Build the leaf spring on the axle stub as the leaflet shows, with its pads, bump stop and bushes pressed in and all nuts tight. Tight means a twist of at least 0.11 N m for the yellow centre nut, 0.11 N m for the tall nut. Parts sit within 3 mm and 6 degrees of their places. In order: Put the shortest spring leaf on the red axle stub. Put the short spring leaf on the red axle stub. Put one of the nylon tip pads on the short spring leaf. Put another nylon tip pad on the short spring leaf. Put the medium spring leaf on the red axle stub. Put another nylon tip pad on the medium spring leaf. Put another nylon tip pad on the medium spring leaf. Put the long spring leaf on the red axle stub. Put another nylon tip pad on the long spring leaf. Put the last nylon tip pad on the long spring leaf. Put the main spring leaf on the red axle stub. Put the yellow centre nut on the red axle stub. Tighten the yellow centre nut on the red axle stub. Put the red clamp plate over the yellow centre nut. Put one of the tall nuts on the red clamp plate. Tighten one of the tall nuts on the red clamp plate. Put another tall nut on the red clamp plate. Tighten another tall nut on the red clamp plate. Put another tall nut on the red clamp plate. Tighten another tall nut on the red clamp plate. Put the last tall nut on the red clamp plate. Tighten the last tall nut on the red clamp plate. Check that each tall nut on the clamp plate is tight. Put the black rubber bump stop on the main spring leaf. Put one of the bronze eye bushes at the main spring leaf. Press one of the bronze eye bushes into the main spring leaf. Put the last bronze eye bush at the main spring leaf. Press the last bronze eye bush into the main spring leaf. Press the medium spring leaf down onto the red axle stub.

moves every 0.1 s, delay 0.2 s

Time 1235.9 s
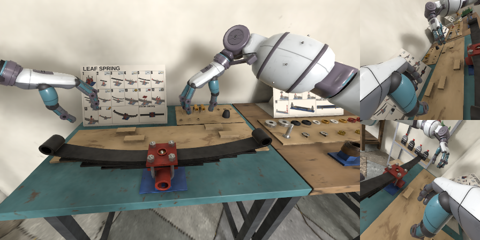C531 R517558373497600499402497481067t521513653i533601654m509601654e619535308 L412553356519596518431526432057t521481653i530403655m506404655e329521232 E496531

R535502532t500503500
R535500533501502499500
R535503533500503499500t500505500i500498500m500498500e494496504
R534506533t500500499i501500500m501500500
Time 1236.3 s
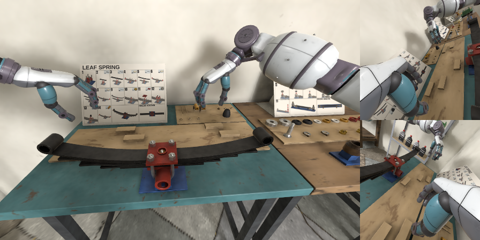C531 R531558386498600499401498484058t521518653i533596654m509596654e619534308 L412552355519596518431526432057t521481653i530403655m506404655e329521231 E496531

R534507533501502498500t500501500i500501500
R534508533501503498500t500499500i500501500m500501500
R532511531501503499500e488497508
R528515529501502499500
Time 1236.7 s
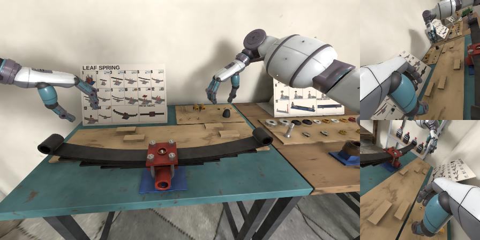C531 R546561400499600499401499488056t521520653i534596654m510596654e616534310 L412552356519597518431526432057t521481653i530403655m506404655e329521232 E496531

R523516526501502499500
R517517523501502499500
R512517517
R508517510
